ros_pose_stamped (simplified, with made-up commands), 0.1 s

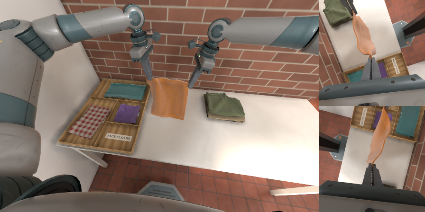R 627 -86 1182, -2 21 -98, 100 9 0, 3. L 622 129 1212, 0 -17 -99, -98 21 -3, 3. Base. Head 8 50. Camera 134 11 1578, 63 9 -77, 14 -99 0
right_pose: {position: {x: 0.6270, y: -0.0861, z: 1.1825}, orientation: {x: -0.670, y: -0.735, z: -0.070, w: 0.079}}
right_gripper: {position: 0.0033}
left_pose: {position: {x: 0.6223, y: 0.1289, z: 1.2117}, orientation: {x: 0.626, y: -0.775, z: 0.066, w: 0.056}}
left_gripper: {position: 0.0027}
base: {forward: 0.0000, left: 0.0000, turn_left: 0.000}
head: {pan: 0.138, tilt: 0.872}

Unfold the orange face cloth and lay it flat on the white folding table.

right_pose: {position: {x: 0.6560, y: -0.0892, z: 1.1887}, orientation: {x: -0.698, y: -0.713, z: -0.047, w: 0.047}}
right_gripper: {position: 0.0059}
left_pose: {position: {x: 0.6563, y: 0.1337, z: 1.1967}, orientation: {x: 0.683, y: -0.725, z: 0.065, w: 0.059}}
left_gripper: {position: 0.0000}
base: {forward: 0.0001, left: 0.0000, turn_left: 0.000}
